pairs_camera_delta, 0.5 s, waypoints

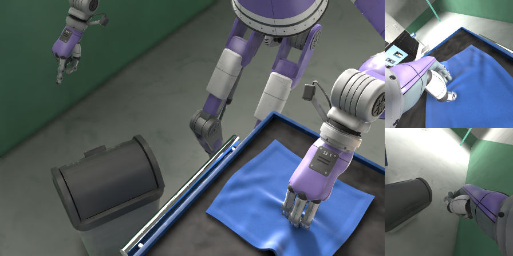R -378 -183 1514, -1 68 74, -62 57 -54, 0, tips 40 82 89, 21 110 122, 5 38 67, -9 36 61. L 188 136 841, -1 68 73, 59 -59 55, 34, tips 15 -21 125, 21 -71 125, 4 -70 125, -12 -70 122. Camera 1686, 1 -68 -74

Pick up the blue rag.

R: position x=+0 y=+0 z=+0 thumb thumb_x=+0 thumb_y=+0 thumb_z=+0 index index_x=+0 index_y=+0 index_z=+0 middle middle_x=+0 middle_y=+0 middle_z=+0 ring ring_x=+0 ring_y=-1 ring_z=+0 | L: position x=+0 y=+1 z=+1 rotation rx=+0.1 ry=+0.1 rz=-0.1 grip=-18 thumb thumb_x=+0 thumb_y=-10 thumb_z=+0 index index_x=+0 index_y=+10 index_z=+0 middle middle_x=+0 middle_y=+10 middle_z=+0 ring ring_x=+0 ring_y=+10 ring_z=+0
